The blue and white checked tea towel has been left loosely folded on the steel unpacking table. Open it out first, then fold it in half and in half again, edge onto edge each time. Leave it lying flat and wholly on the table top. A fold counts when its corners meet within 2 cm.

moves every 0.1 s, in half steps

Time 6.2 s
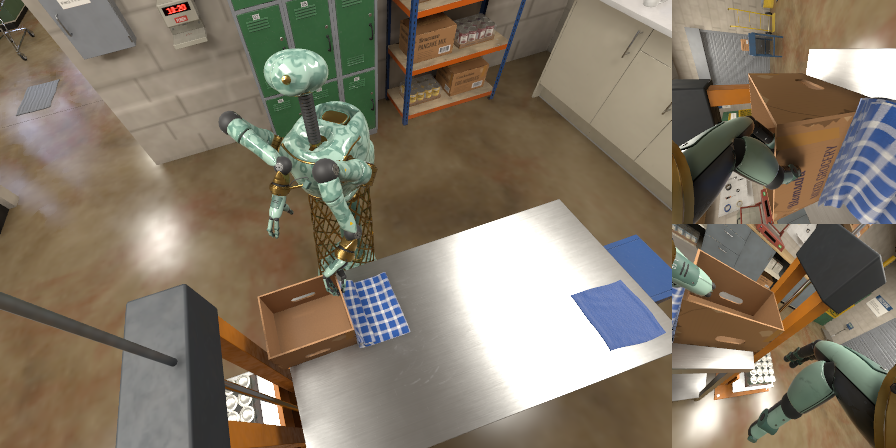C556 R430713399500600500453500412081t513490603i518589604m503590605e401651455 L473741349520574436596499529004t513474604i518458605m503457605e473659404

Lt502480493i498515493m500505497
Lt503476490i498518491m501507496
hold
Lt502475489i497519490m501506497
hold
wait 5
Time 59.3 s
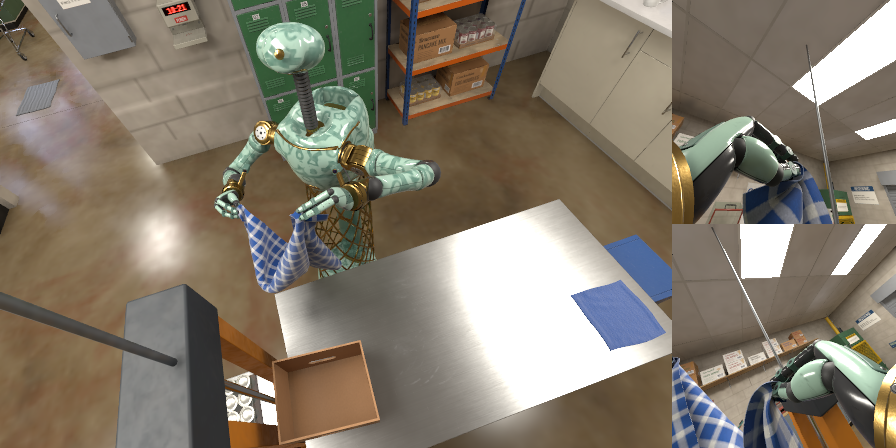C556 R409667382566492425432449446000t512532606i518541605m504537605e374718465 L467626343410503456478584550000t512472605i518461604m503460605e542667401

R474414525482514513500e461436494 L491596486515498490500e508542491
R481414521483514514500e465432490 L491596492519500492500
R493416516483514514500e475432482 L490598501523502494500
R502420512485514513500e484434477 L487600506526504497500
R506422508485516513500e491434474 L488598507528506500500
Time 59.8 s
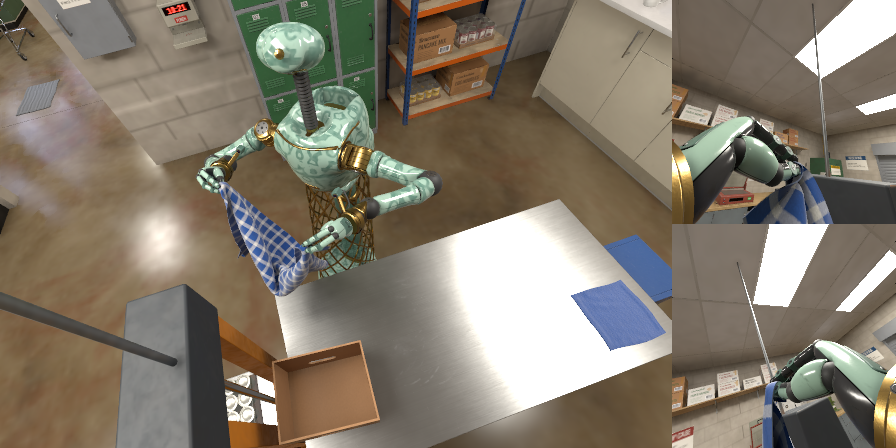C556 R406644385556489418434434464000t512532606i518541605m504537605e365699462 L464654341410516459483573566000t512472605i518461604m503460605e545677401

R509422505483516514500e498436470 L488600507530506501500
R511420504483514514500e501432476 L488600507530506501500
R511420504483514514500 L488600510530506498500
R511422507485514513500 L487598513528508500500
R511424507485514513500 L486598514528508500500
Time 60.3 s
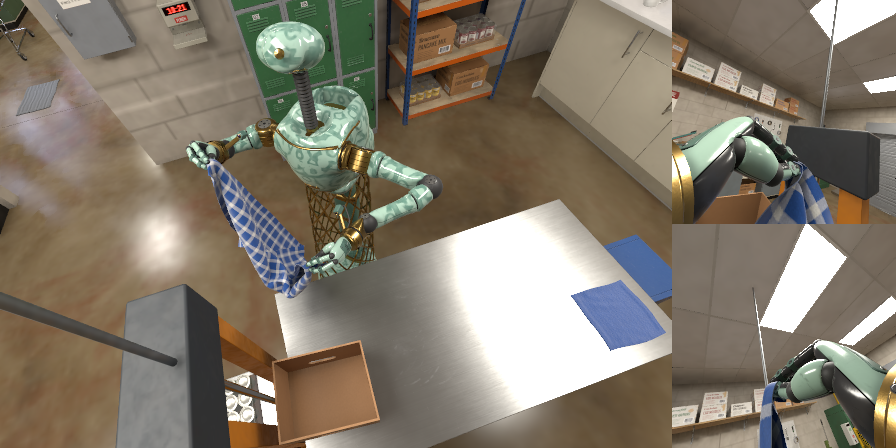C556 R409622385546483413441421484000t512532606i518541605m504537605e366681455 L461683343408525470487551585000t512472605i518461604m503460605e546682402

R515428506485512513500 L484598518528506500500
R517432504486512512500 L482596523526506499500
R518436503488512510500 L480594529526506499500
R521440503488510510500 L480594535526506499500
R524442504486510509500e529470473 L480592538523506499500
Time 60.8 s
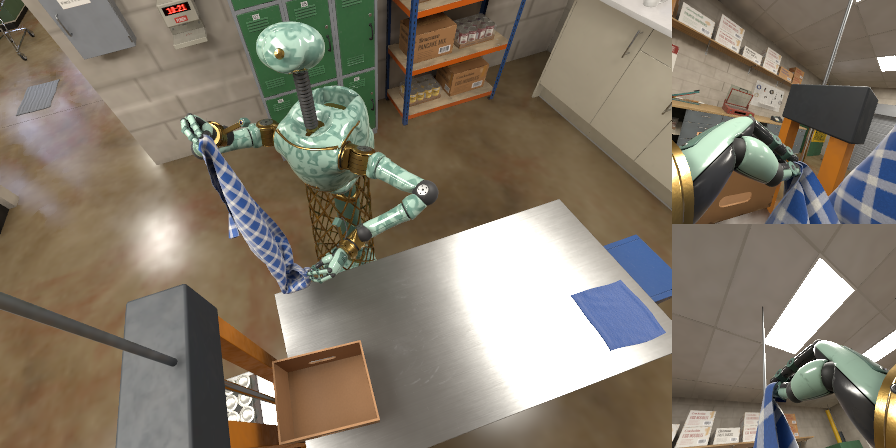C556 R414604384539478411449414500000t511532605i518541605m504537605e371668449 L456710350406530482491529595000t512472605i518461604m503460605e542682397

R524442504486510509500e532472473 L478592539523504499500
R524442504488510510500e533470477 L478592539523504499500
R524444504489510509500 L478590536523506499500
R519450505491508508500 L481582534521506501500
R517458504491506508500 L484570531517504499500
